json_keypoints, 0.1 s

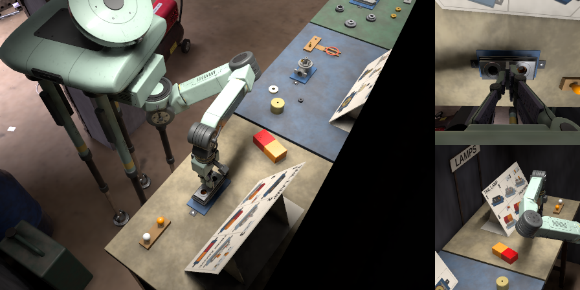R 509 -201 89, 0 0 -100, -23 -97 0, 5. Base. Camera 827 -793 1180, -25 55 -80, 93 37 -4
{"arm": {"points": [508.6, -201.2, 209.5, 511.9, -188.7, 89.5, 506.1, -213.0, 89.4]}, "base": [0.0, 0.0, 0.000]}

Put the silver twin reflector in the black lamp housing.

{"arm": {"points": [508.3, -201.6, 208.2, 511.0, -191.3, 88.3, 506.4, -211.0, 88.2]}, "base": [-0.2, 0.0, 0.000]}
